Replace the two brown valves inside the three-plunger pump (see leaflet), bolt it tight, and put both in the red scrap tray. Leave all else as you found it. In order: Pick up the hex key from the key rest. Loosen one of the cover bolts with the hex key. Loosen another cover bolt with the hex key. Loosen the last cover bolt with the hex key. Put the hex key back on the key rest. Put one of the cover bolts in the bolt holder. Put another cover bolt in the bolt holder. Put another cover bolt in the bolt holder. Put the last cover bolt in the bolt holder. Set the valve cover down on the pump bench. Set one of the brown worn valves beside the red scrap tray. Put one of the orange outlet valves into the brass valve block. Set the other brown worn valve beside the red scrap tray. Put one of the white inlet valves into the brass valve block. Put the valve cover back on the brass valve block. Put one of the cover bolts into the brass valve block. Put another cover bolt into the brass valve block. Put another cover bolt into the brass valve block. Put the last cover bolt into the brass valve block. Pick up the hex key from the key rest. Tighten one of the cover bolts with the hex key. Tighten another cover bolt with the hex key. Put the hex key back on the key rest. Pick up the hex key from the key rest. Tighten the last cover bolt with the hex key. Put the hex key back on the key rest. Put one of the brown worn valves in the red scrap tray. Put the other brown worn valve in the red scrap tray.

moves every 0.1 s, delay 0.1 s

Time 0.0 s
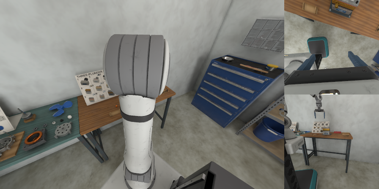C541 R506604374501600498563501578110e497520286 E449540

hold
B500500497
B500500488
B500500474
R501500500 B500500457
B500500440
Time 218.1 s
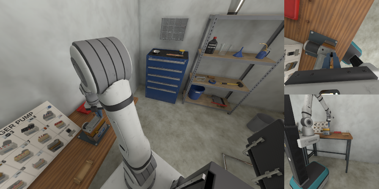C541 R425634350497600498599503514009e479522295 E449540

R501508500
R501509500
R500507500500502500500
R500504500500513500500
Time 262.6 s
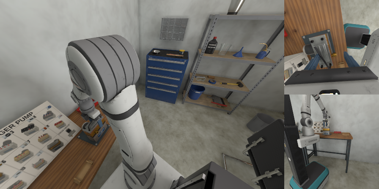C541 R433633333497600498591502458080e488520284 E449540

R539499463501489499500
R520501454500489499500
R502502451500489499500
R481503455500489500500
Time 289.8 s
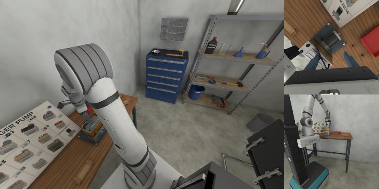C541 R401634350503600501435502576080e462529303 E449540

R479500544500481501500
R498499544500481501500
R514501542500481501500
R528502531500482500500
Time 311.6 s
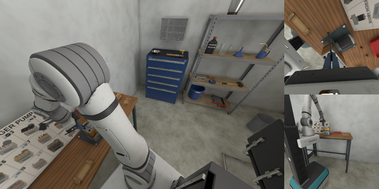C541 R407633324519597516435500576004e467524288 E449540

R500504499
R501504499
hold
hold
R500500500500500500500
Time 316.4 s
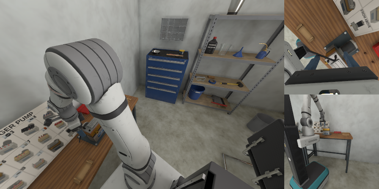C541 R400634321502600500438501579080e469524290 E449540

R457500531500502500500
R472500541
R490500549500502501500
R506500552500502501500
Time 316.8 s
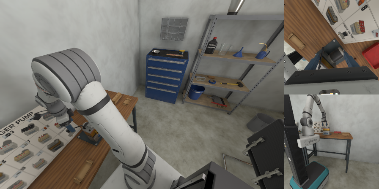C541 R388634333503600500440502580080e457530298 E449540

R526499546
R541499535500501500500
R552499517500502500500
R554501500501502500500
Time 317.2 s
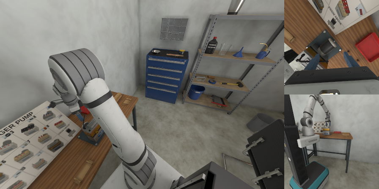C541 R399634350502600499442502581080e463528303 E449540

R548501482501502500500
R538500467
R523500455500502499500
R508501448500502499500
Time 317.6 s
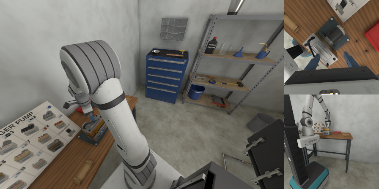C541 R417634342502600500444501583080e476523293 E449540

R487500449500502500500
R470499456499502500500
R457499469499502500500
R450499483499502500500
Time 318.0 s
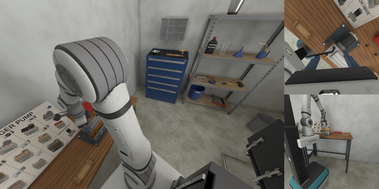C541 R410634323502600500447501584080e474522288 E449540

R450499502499502500500
R454499518499502500500
R465500532500502500500
R477501538500502501500
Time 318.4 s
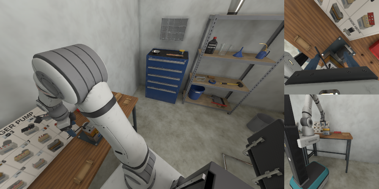C541 R392634325503600500449502586080e461527294 E449540

R489501534500502501500
R496500526500502501500
R499499514
R500499505501501500500
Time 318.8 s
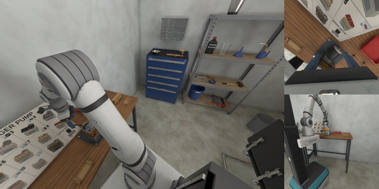C541 R387634337502600499451502587080e457530299 E449540

hold
hold
hold
hold
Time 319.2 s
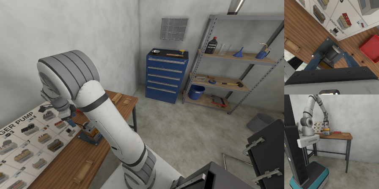C541 R387634338502600500452501588080e457530299 E449540

R503500509500501500500
R507499518500502500500
R513499525
R519499525500502500500
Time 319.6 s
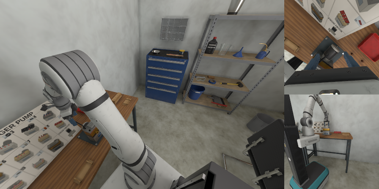C541 R390634344502600500453501588080e457530301 E449540

R530499523500502500500
R541499518500502500500
R550500504500502500500
R552501489500503500500
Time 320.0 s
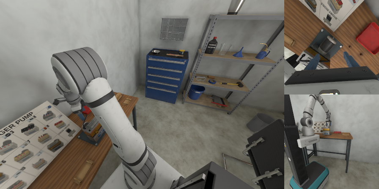C541 R402634351502600499456501590080e466527302 E449540

R545500471
R534499458500502499500
R515499450500502499500
R497500449500502499500
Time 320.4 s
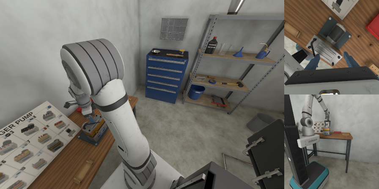C541 R419634336502600500459501591080e478522291 E449540

R478501455500502500500
R465501463500502500500
R454499480499502500500
R448498498499502500500
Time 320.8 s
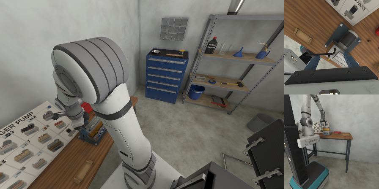C541 R407634321502600500461501592080e474522288 E449540

R450499519499502500500
R459500535499502500500
R474500547500502501500
R489500553500502501500
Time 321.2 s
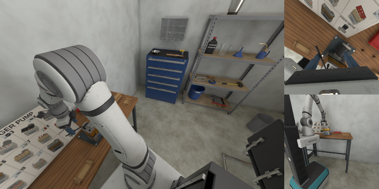C541 R390634333503600499464502593080e460528296 E449540

R511499552500502501500
R528499547500502500500
R543499531501502500500
R550500514501502500500
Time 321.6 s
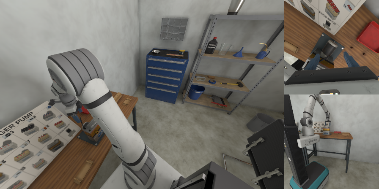C541 R397634350502600499466502594080e462529303 E449540

R553500492501502500500
R551500475
R539500460500502500500
R524500451
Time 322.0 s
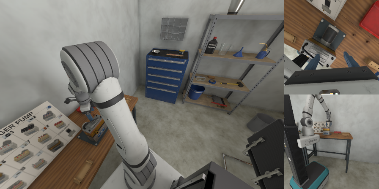C541 R417634345502600499468501595080e476523294 E449540

R502500448500502499500
R483500449
R465500459
R454501473499501500500
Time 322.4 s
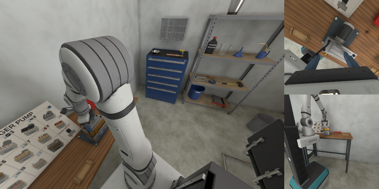C541 R416634325502600500471501596080e478521287 E449540

R448502495499502500500
R448502515
R457501533
R470500543500501501500
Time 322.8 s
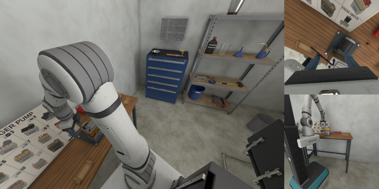C541 R397634325503600499472501596080e464526293 E449540

R488500549500502501500
R505500551
R525500546500501500500
R539499536
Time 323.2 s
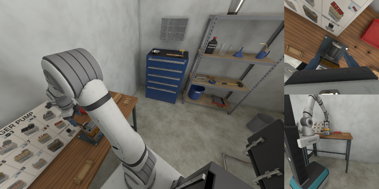C541 R395635347502600499474502597080e460529302 E449540

R549499517501501500500
R552500499501501500500
R547500479
R538500464500501500500
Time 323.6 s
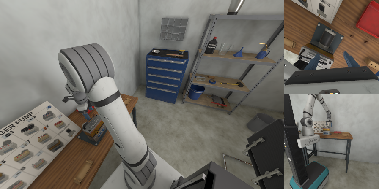C541 R413635350502600499475501597080e472525298 E449540

R520500454
R504501451
R487500458
R475499467
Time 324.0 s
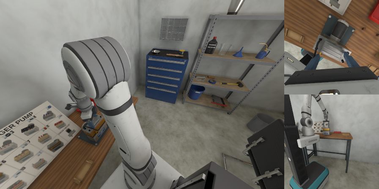C541 R419635332502600500476501597080e479521289 E449540

R469499479
R469501488499502500500
R475501494499509500500
R482501497500516500500
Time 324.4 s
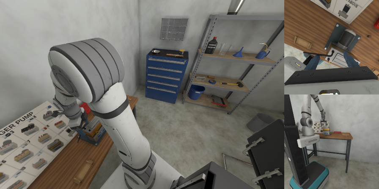C541 R408635324502600499478501598080e472523289 E449540

R485500499500520500500
R485499501500522501500
R484499505500522501500
R484499509500522501500
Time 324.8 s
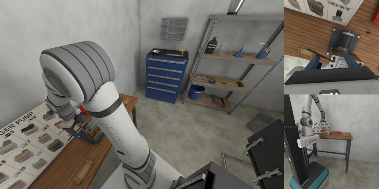C541 R402635324502600499505501600080e468524291 E449540

R484500512500522501500
R484500516500523501500
R488500519500523501500
R492500521501522501500
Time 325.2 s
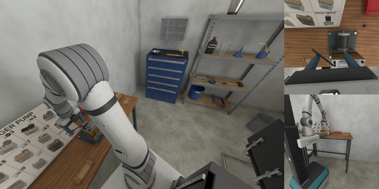C541 R396635329502600498534502594080e464526294 E449540

R495499516501515501500
hold
hold
hold
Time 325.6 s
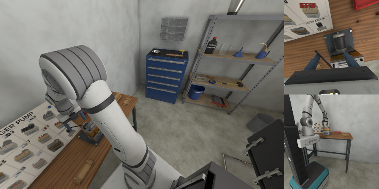C541 R395635332502600497548502588081e463527296 E449540

R502499512501514501500
R505499518501525501500
R509499522501532500500
R512500522501533500500
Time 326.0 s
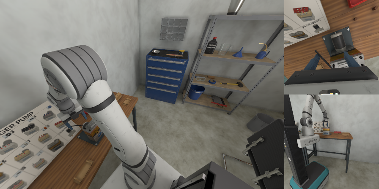C541 R397635335501600496564502576081e464527297 E449540

R516500520502533500500
R517501518502531500500
R513501513502521500500
R508501510
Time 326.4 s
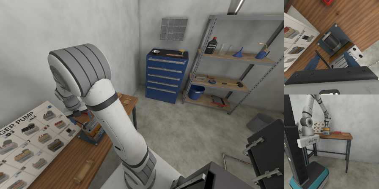C541 R402635341499600497590502545081e467526298 E449540

hold
hold
hold
R510500508501512499500
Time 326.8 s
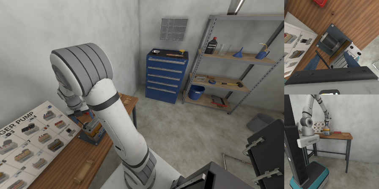C541 R403635341499600497591503542081e467526298 E449540

R516499510501522499500
R525497509501532499500
R530496506501537499500
R534496503501541499500
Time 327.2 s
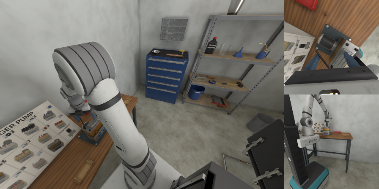C541 R409634342497600497600503508082e472524296 E449540

R534496499501541498500
R531496496500536498500
R526495495500529498500
R519497497500518498500
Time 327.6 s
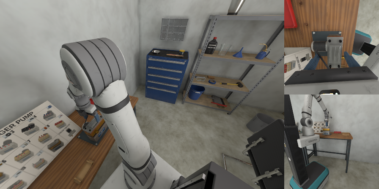C541 R417633341496600498594503466082e479522292 E449540

hold
R512499501
hold
hold
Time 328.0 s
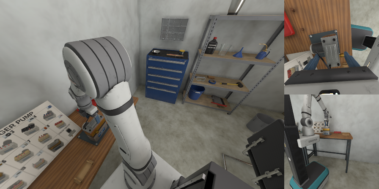C541 R419632340496600499591503458082e480522291 E449540

R516500497500511497500
R520500494500518497500
R519500495500516497500
hold
